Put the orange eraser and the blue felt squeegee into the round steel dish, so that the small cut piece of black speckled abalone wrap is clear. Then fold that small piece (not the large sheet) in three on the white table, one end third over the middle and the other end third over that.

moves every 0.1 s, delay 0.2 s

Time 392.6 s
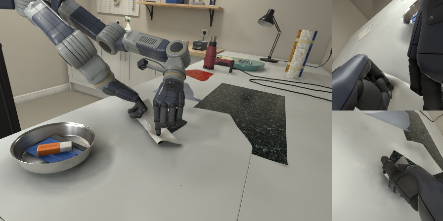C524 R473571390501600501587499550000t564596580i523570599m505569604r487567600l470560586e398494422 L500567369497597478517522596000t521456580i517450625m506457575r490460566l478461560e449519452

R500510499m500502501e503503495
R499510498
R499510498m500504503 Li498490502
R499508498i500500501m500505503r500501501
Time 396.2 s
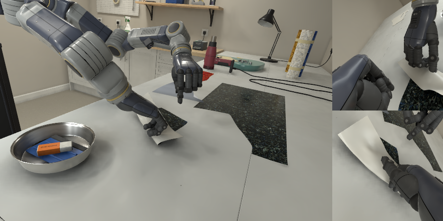C524 R487570364500600501586499550000t564596580i522570599m506572605r488567600l470560586e409499394 L514550388506595470483530594000t521456580i517452624m506457575r490460566l478461560e450526475

R499513497
R499510497
R499501495e502497494
R501491492m499503504
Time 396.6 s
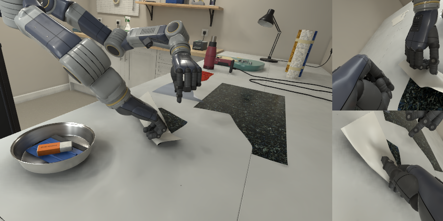C524 R487572364502600501586498551000t564596580i522570599m505571604r488567600l470560586e409500393 L513550389506595470483530594000t521456580i517452624m506457575r490460566l478461560e450526475

R505490487
R507494485m499501502r499500500
R504503488
R500512493m499500500
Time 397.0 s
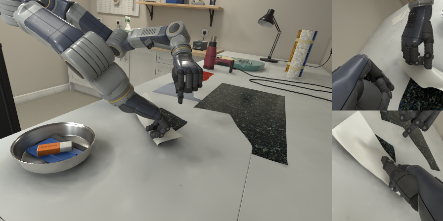C524 R490568360500600500586500550000t564596580i522570599m505574607r487567600l470560586e409498388 L514551388506595470483530594000t521456580i517452624m506457575r490460566l478461560e450526475

R498515496m499499499
R497515496r501500500
R497512495m500498501
Rm500498503
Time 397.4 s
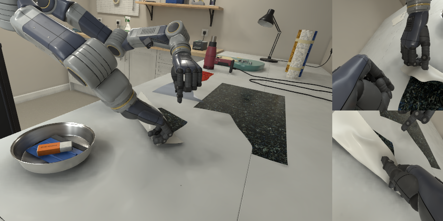C524 R491572359501600501586499551000t564596580i522570599m504574604r487567600l470560586e409501385 L514550389506595470483530594000t521456580i517452624m506457575r490460566l478461560e450526475

L500500498
Ri501500500m499497504
R495510495
hold
Rm499497505
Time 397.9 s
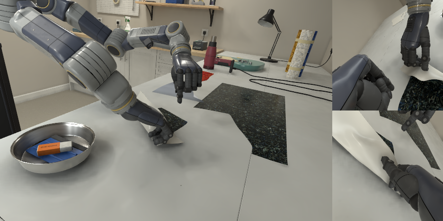C524 R491572359502600501586498551000t564596580i523570599m505573603r488567600l470560586e409501385 L514550389506595470483530594000t521456580i517452624m506457575r490460566l478461560e450526475

hold
Ri500500501 L500500498
L500501498
Rm500498505
Ri499500500
hold
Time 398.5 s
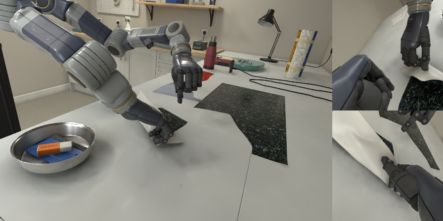C524 R491572360503600501586497551000t564596580i523570600m505572604r488567600l470560586e409501385 L514551389506595470483530594000t521456580i517452624m506457575r490460566l478461560e450526475

hold
R494509491
R494507489
R493508493m499497504
R490508499
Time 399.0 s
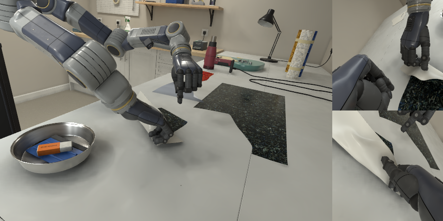C524 R491571359502600501586497551000t564596580i522570600m505573606r488567600l470560586e409501385 L514551389506595470483530594000t521456580i517452624m506457575r490460566l478461560e450526475

R488508505
R487509509i501500499m500495502 L499499499
R486509513m501494501
R485509517m502493500e497500515
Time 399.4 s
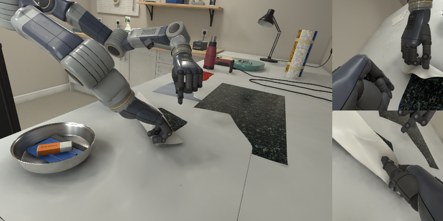C524 R490571360503600500587498549000t564596580i522570600m503575608r488567600l470560586e409500390 L514551388506595470483530594000t521456580i517452624m506457575r490460566l478461560e450526475

R485509519m502494500e498500513 L498499501
R487508520m502496500 L498499501
R489508519
R489508520i500501501
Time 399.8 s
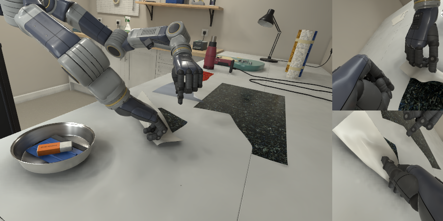C524 R487571364502600500588498548000t564596580i523570599m503570606r488567600l470560586e408498396 L514551388506595470483530594000t521456580i517452624m506457575r490460566l478461560e450526475

R488507521m502499500
R488507520m503500501
R490508517m503501501
hold
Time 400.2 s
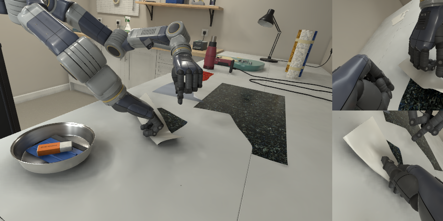C524 R484571368503600500588498547000t564596580i522570599m504569605r488567600l470560586e407497402 L514551388506595470483530594000t521456580i517452624m506457575r490460566l478461560e450526475

Rm502502502
R495508508m502502502
Rm502502502
Ri500500501m502502502
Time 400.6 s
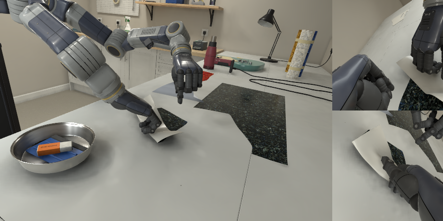C524 R484571370502600500588498548000t564596580i523570600m505570604r488567600l470560586e407497403 L514551388506595470483530594000t521456580i517452624m506457575r490460566l478461560e450526475

Rm501502503 L499499501
Ri500499500m501503503
R494507509r500499499
R493507513
R492507518
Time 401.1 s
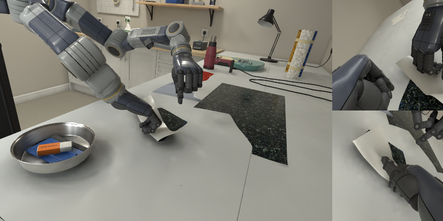C524 R483571371502600500588498548000t564596580i523570600m505571605r488568600l470560586e406497403 L514551388506595470483530594000t521456580i517452624m506457575r490460566l478461560e450526475

R491507521r499500500 L499500501
R489507522
R489507523r500500501
R488507524e496500510
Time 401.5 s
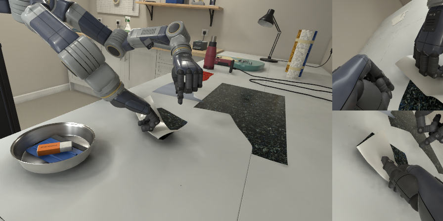C524 R482571374502600500588498547000t564596580i522569600m504573605r487567599l470560586e405497408 L514551388506595470483530594000t521456580i517452624m506457575r490460566l478461560e450526475

R489506520 L499499501
R489506521
R489506519i501500499
R489506519
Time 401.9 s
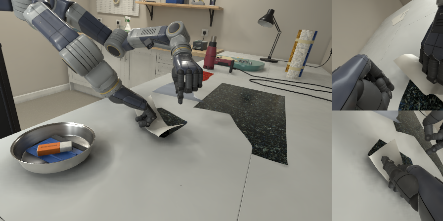C524 R479572380502600500588498548000t564596580i522569600m505573605r487567600l470560586e403496413 L514551388506595470483530594000t521456580i517452624m506457575r490460566l478461560e450526475

R490506519
R490506520t501499500i500501500 L499499501
R489506520
R489506520i499500501
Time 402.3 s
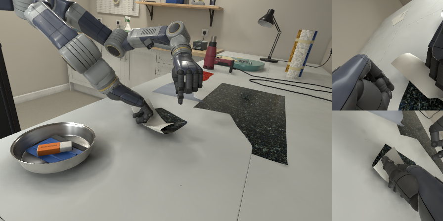C524 R477572385502600500588498548000t564596580i523569599m505572605r487567600l470560586e400495418 L514551388506595470483530594000t521456580i517452624m506457575r490460566l478461560e450526475

R490506520
R490506519 L499500500
R490506519e494498508
R490506518
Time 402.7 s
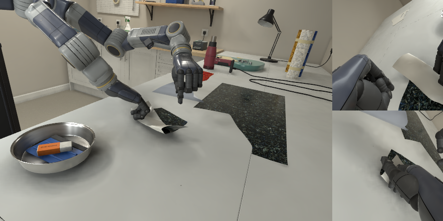C524 R474572391502600500588498548000t565595580i522569600m505571605r487567600l470560586e398495423 L514551388506595470483530594000t521456580i517452624m506457575r490460566l478461560e450526475

R489506520
R489506520m501503503
R489506520i501501500
R489506519
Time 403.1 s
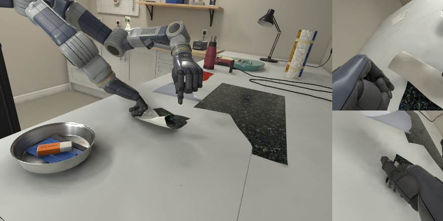C524 R472571396502600500588498548000t565595580i522569600m505571605r487567600l470560586e395493426 L514551388506595470483530594000t521456580i517452624m506457575r490460566l478461560e450525475

R491506514m502503504
hold
hold
Rm501503504
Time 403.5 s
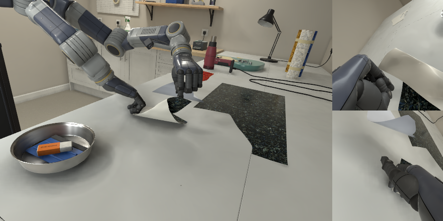C524 R471572399502600500588498548000t565595580i523570600m505572605r487567600l470560586e393493429 L514551388506595470483530594000t521456580i517452624m506457575r490460566l478461560e450525475

Rr500501499
R496503504m501504504
R497499501
R498495500
R498491498
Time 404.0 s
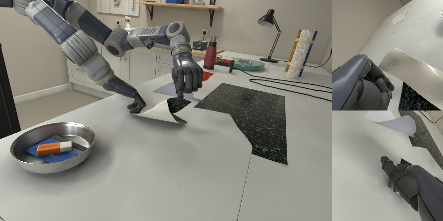C524 R470571399501600500587499549000t565595580i523570600m506573607r487568599l470560586e393493429 L514551388506595470483530594000t521456580i517452624m506457575r490460566l478461560e450525475

R496487494m500502501r500499501
R495485489 L498499500
R493485480m499499499e507490491
R492485471m499498498
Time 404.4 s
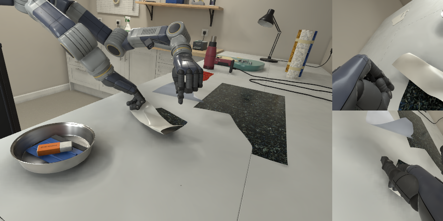C524 R470566396500600500587500550000t565595580i523570600m506575608r487567600l470560586e394491428 L514551388506595470483530594000t521456580i517452624m506457575r490460566l478461560e450525475

R493487468m499498497
R495491469m500498498
R497495480m500499499
hold
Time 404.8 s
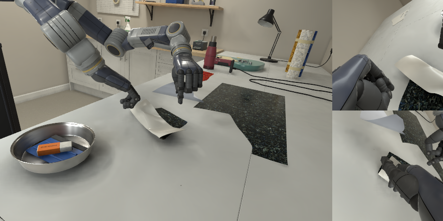C524 R467561383500600500587500550000t565595580i523570600m505573605r487567600l470560586e398488422 L514551388506595470483530594000t521456580i517452624m506457575r490460566l478461560e450525475

R499499500
L498499500
R500499499
R509499490e508500487
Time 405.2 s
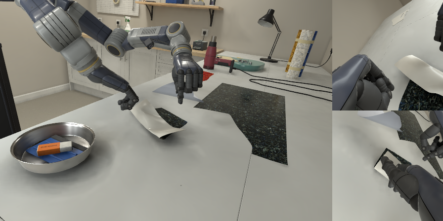C524 R467560382500600500587500550000t565595580i523570600m505573605r487567600l470560586e399488421 L514551389506595470483530594000t521456580i517452624m506457575r490460566l478461560e450525475

R521498480e516502473
R529499471e520508463
R532500466e520510456
R530503464e517511452
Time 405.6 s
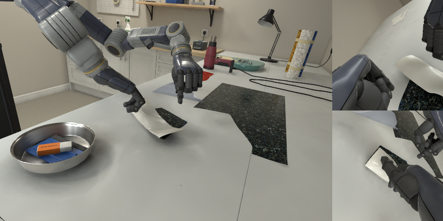C524 R475560374500600500587500550000t565595580i523570600m505573605r487567600l470560586e404489411 L514551388506595470483530594000t521456580i517452624m506457575r490460566l478461560e450525475

R527505465e515513448
R521509470
R514515477
R507519486
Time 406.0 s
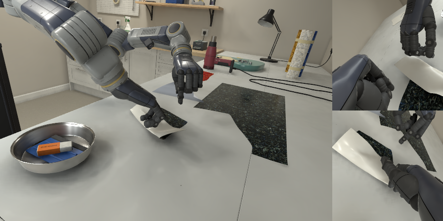C524 R487563358499600500587501550000t565595580i523570600m505573605r487567600l470560586e409494390 L514550388506595470483530594000t521456580i517452624m506457575r490460566l478461560e450525475

R503519494
R500517500
R498515503
R498509508
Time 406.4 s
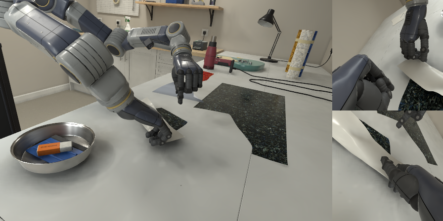C524 R489571354500600500587500550000t565595580i523570600m505571604r487567600l470560586e409500383 L514551388506595470483530594000t521456580i517452624m506457575r490460566l478461560e450525475

R496507514i499500500m500503502
R494506519
R492506522m501504503
R491506524e498498516
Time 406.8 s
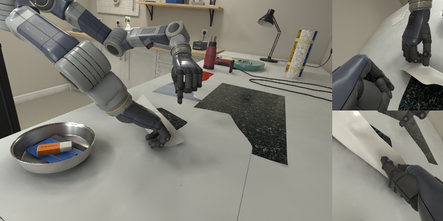C524 R489572357502600500588498548000t565595580i522570599m504570603r487567600l470560586e409500387 L514551388506595470483530594000t521456580i517452624m506457575r490460566l478461560e450525475

R491506524m501504504
R490506525i501500500m502504504
R490506523
R489506521m502503504 L499500500
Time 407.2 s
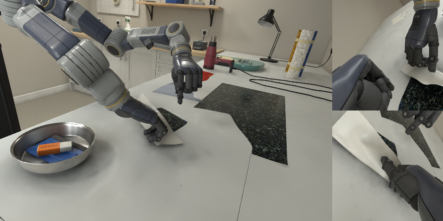C524 R487572364502600501588498548000t565595580i522570599m504572604r487567600l470560586e408498395 L514551388506595470483530594000t521456580i517452624m506457575r490460566l478461560e450526475

R488506521
R488506521m502503504
R488506522
R487507521m503501503 L499499501
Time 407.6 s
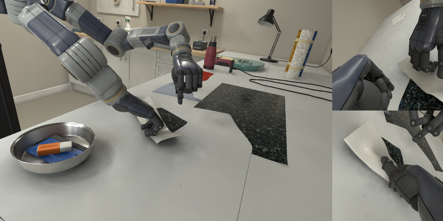C524 R485571370503600500588497548000t565595580i523569599m504574605r487567600l470560586e407498402 L514551388506595470483530594000t521456580i517452624m506457575r490460566l478461560e450526475

R487507520
R487506519i500501501m502500502
R486507521m502499502e495499512
R486507522
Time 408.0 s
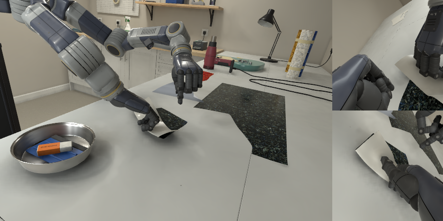C524 R481571375502600500588498547000t565595580i523569599m505574606r487567600l470560586e405497409 L514551388506595470483530594000t521456580i517452624m506457575r490460566l478461560e450525475

R486507522m502498502
R486506521
R486506519
R487506517i500500499
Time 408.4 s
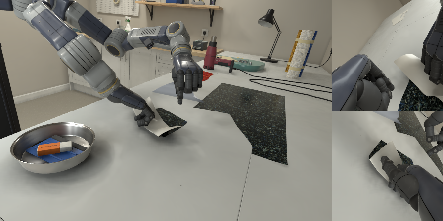C524 R478572382502600501588498548000t565595580i523570600m505572606r487567600l470560586e402495415 L514551388506595470483530594000t521456580i517452624m506457575r490460566l478461560e450526475

R487506517
R487506518
R487506518m501500501
R487506518e494499509
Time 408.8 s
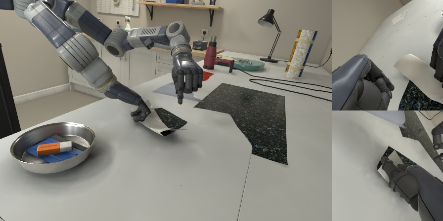C524 R475571388502600501588498548000t565595580i523570599m505572606r487567600l470560586e399495421 L514551388506595470483530594000t521456580i517452624m506457575r490460566l478461560e450525475

R487506518
R487506518
R487506518
R487506519m501500502
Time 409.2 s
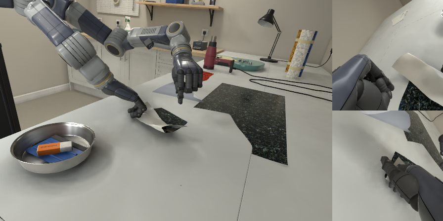C524 R471572393502600501588498548000t565595580i523570599m505572605r487567600l470560586e396494425 L514551388506595470483530594000t521456580i517452624m506457575r490460566l478461560e450525475

R488506518
R492502511
R496498503
R499494497m500501501
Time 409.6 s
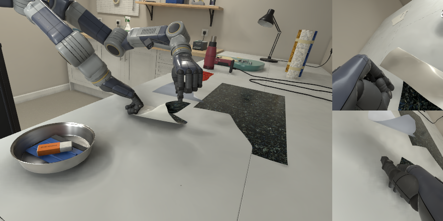C524 R469571399502600501587498549000t565595580i523570599m505571606r487567600l470560586e393493429 L514551388506595470483530594000t521456580i517452624m506457575r490460566l478461560e450525475

R500490493e506492494
R502486487
R505483480m499500499
R512482472
